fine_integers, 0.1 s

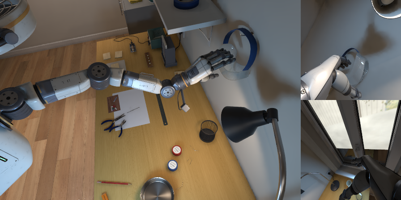R 387 -44 742, 44 64 -63, 77 -63 -10, 96, tips 15 -12 123, 21 106 124, 4 106 125, -13 107 122, -28 104 102. L 516 723 438, 52 82 -23, -37 -3 -93, 89, tips 15 5 125, 20 -99 126, 4 -99 126, -12 -99 122, -28 -99 105. Camera 636 178 934, -43 45 -78, 81 57 -12
38687,-4446,74231,-22699,-10178,-10176,9600,1493,-1194,12309,2112,10563,12425,394,10616,12531,-1256,10666,12163,-2816,10434,10224,51621,72340,43781,-16468,7545,-1910,8872,1479,487,12458,2043,-9894,12561,384,-9877,12557,-1244,-9902,12169,-2808,-9872,10532

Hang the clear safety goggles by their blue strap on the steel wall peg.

38669,-4447,74239,-22699,-10176,-10180,9600,1493,-1192,12310,2112,10562,12425,393,10616,12531,-1256,10666,12164,-2816,10434,10224,50272,70984,43817,-16471,7544,-1902,8892,1485,550,12458,2143,-9891,12564,376,-9870,12563,-1238,-9920,12180,-2888,-9877,10575
